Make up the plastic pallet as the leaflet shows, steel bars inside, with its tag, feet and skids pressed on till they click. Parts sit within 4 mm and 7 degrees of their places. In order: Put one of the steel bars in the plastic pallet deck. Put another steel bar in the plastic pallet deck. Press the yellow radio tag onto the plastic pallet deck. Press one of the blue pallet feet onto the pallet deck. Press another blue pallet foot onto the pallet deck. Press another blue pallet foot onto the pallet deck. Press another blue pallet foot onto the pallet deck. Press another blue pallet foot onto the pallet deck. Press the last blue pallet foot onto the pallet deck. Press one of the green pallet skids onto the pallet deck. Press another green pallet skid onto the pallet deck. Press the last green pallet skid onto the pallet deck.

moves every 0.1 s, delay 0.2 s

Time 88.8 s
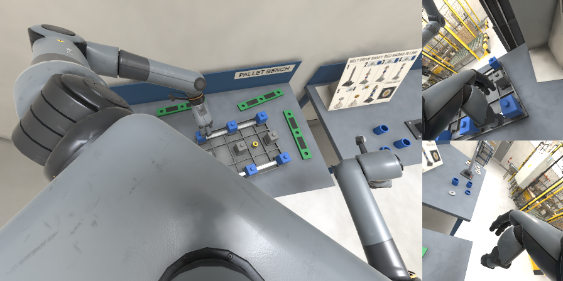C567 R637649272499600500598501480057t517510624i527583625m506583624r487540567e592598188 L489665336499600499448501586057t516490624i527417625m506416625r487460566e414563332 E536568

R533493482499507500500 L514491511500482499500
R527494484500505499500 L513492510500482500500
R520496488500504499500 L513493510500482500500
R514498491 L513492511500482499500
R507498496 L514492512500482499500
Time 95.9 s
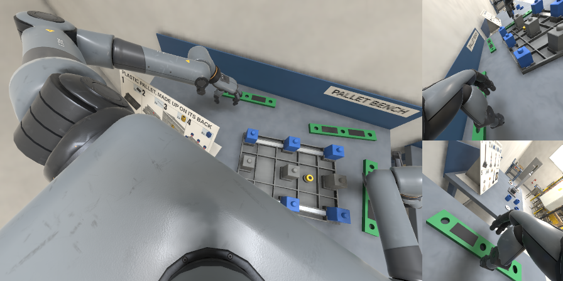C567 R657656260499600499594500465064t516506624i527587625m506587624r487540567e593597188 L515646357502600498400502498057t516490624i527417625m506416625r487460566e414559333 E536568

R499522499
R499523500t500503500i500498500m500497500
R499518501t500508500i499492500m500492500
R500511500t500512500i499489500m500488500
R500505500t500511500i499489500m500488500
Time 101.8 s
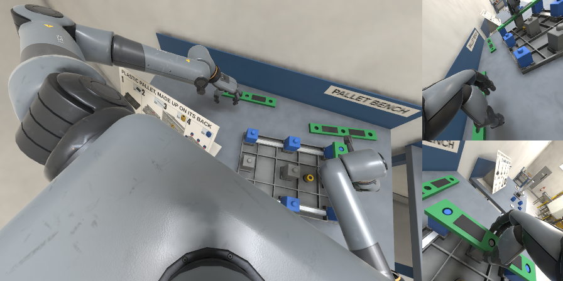C567 R617646272498600499597501478042t516517623i526575624m506575624r487542557e586601187 L515645357502600498400502498057t516490624i527417625m506416625r487460566e416554336 E536568

Le509482508
Le509482507
Le510483507
Re500496500 Le511484507
Re501500500 Le511486506
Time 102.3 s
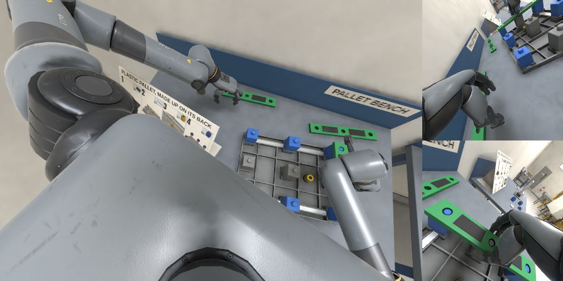C567 R617646272498600499598502478042t516516623i526575624m506575624r487542557e586601187 L514646357502600498400502498057t516490624i527417625m506416625r487460566e421544340 E536568

Le510487505
Le509488504
Le509489504
Le507491503
L499500500
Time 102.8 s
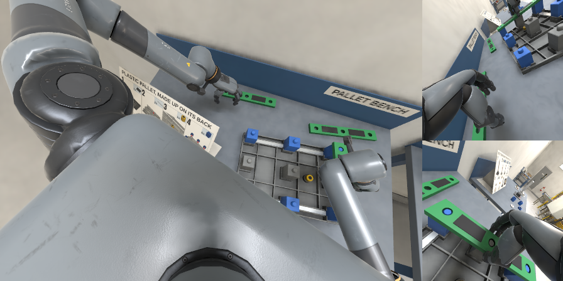C567 R617646272498600499598501478042t516516623i526575624m506575624r487542557e587601187 L515645357502600498400502498057t516490624i527417625m506416625r487460566e426537343 E536568

hold
hold
R500499500t503524495i499489498m500489497r500501500 L505495502500498500500t500503500i500497500m500497500
R500500500t501508499i500496499m500496499 L512490504500494500500t500504500i500496500m500496500
Rt500499500i500501500m500501500r500499500 L519486506500489500500e498508500
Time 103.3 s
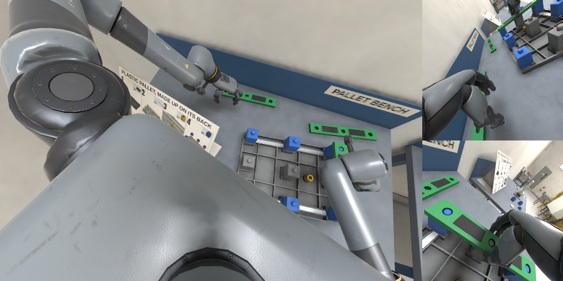C567 R617646272498600499598501478042t516516623i526575625m506575624r487542557e587601187 L515645357502600498400501498057t516490624i527417625m506416625r487460566e427536343 E536568

Rt500499500i500501500m500501500r500499500 L523484508500485500500
Rt500499500i500502500m500502500 L525484510500483500500
R499498500t500499500i500502500m500502500 L524486510500481500500
R500492500t500495500i501505500m500505500r500500502 L521488511501481499500
R501486499t501493500i501508500m500508500r500499505 L520491511501481499500
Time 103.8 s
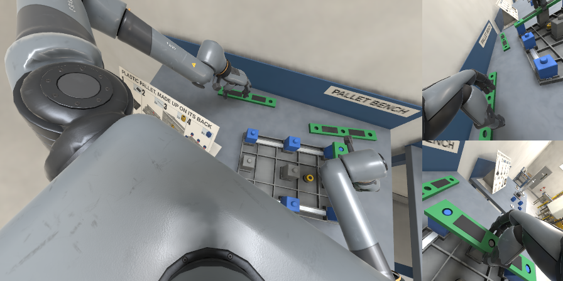C567 R618646272498600499598502478047t516513624i526577625m506577624r487542557e587601187 L526637361501600498404501473064t516493624i527413625m506413625r487460566e428542344 E536568

R504482498500499500500t501495500m500506500r500498506 L518494513500481500500
R510482497500496500500t501500500i500502500m500502500r500499506 L518495515500481500500
R523484494500492500500t500498500i500503500m500503500r500500504 L517498516501481500500
R536487491500488500500r500500503e514478482 L517501517501481500500
R543491493500485500500r500500502e515475482 L515503518501481500500
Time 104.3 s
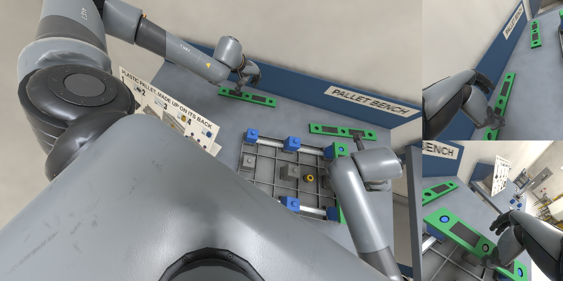C567 R621638271498600499598502482060t517508624i527585625m506584624r487540564e590598184 L537634368502600499420501441064t516494624i527413625m506413625r487460566e435549346 E536568

R545495497500483500500e514477486 L512506519500481500500
R542497503500482499500e513480492 L507513518500481500500
R538497509500481499500 L504521516501481500500
R533497515501481500500 L502527511501481500500
R529498519501482500500 L501531507500482500500e519522498
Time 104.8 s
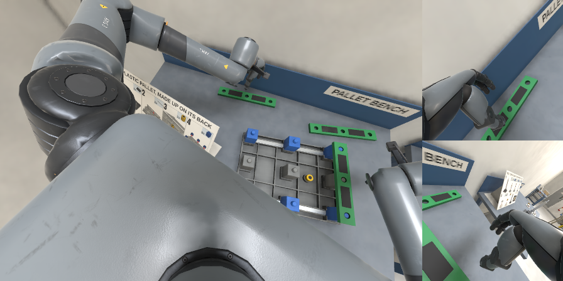C567 R643634270499600498599501512065t516506624i527587625m506587624r487540567e597587179 L543638377502600500446501416064t516494624i527413625m506413625r487460566e446558348 E536568

R525498523501482499500 L500531503500485500500e517520497
R520498527501482499500 L501527501501489500500e514518496
R515499530500482500500 L500521499501494500500
R511500531500482500500 L500514499
R507500532501481500500 L500506500500499500500
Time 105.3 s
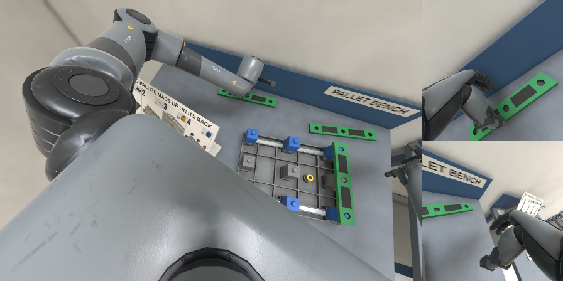C567 R658633283499600498588502548065t516506624i527587625m506587624r487540567e604583187 L543654380502600501472502404064t516494624i527413625m506413625r487460566e454568346 E536568

R503501532501481500500
R500501533501482500500
R497502534501482500500
R494502535500482499500
R491502535500482499500 L499500500
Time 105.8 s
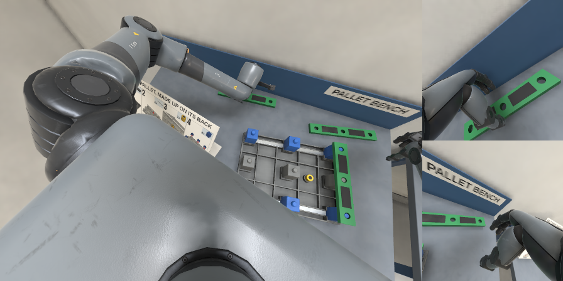C567 R660633299500600498568501573065t516506624i527587625m506587624r487540567e608582200 L544656380502600501473502404064t516494624i527413625m506413625r487460566e455569346 E536568

R488503535501481500500
R487506535501482500500
R486513535500482500500
R485519533500482500500
R487525527501485500500
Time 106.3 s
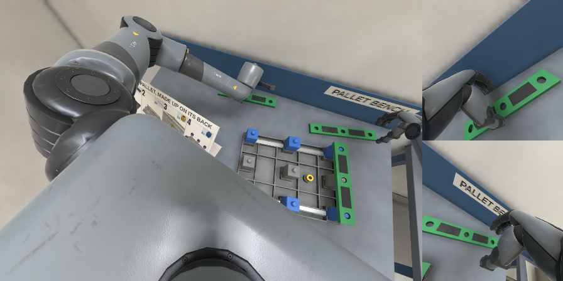C567 R655636318501600499539501592065t516506624i527587625m506587624r487540567e609581216 L543656380502600501473502404064t516494624i527413625m506413625r487460566e454569346 E536568

R490529520501488500500
R494529511500491500500
R497526505500493499500
R499519501
R500512500
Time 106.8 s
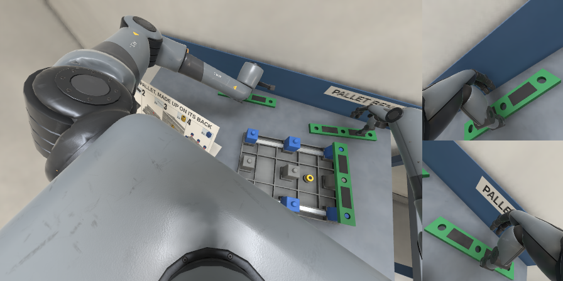C567 R650651329501600499516501599065t516506624i527587625m506587624r487540567e605583230 L543656380502600501473502404064t516494624i527413625m506413625r487460566e454569345 E536568

R501505499
hold
R500500500
hold
hold
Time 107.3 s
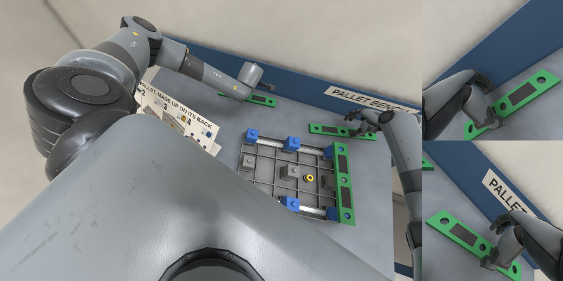C567 R650655329501600499514501599065t516506624i527587625m506587624r487540567e604584231 L543656380502600501473501404064t516494624i527413625m506413625r487460566e454569346 E536568

hold
L500500500
L501500500
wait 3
L500508500
L500516499
L500521499
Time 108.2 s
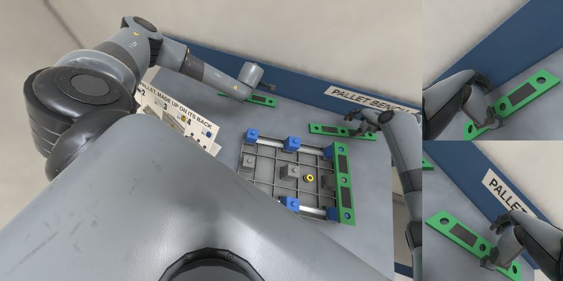C567 R650655329501600499514501599065t516506624i527587625m506587624r487540567e604584232 L544656380502600501473502404064t516494624i527413625m506413625r487460566e455570345 E536568

L501521500t501497500i500502500m500503500
L501517500t501491500i499507500m500508500
L500511500t500487500i499511500m500512500
Lt500488500i499511500m500512500
L500501500t500499500i499512500m500512500
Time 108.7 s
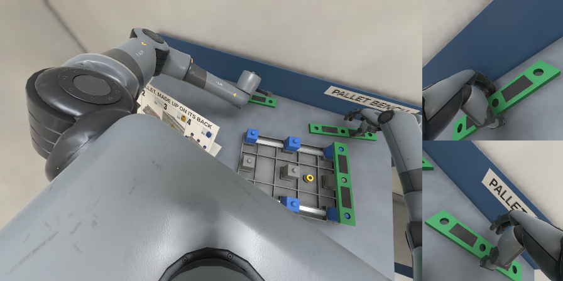C567 R650655329501600499514501599065t516506624i527587625m506587624r487540567e604584231 L544666380502600501473501404054t517488624i527418625m506418625r487460566e458576343 E536568

Lt501495499i500502499m500503498
Lt501481497i500505499m500506497r500500497
Lt503468493i499509498m500509496
Li499511498m500512497r500500497
Lt503469492i499516497m500516496r500500497
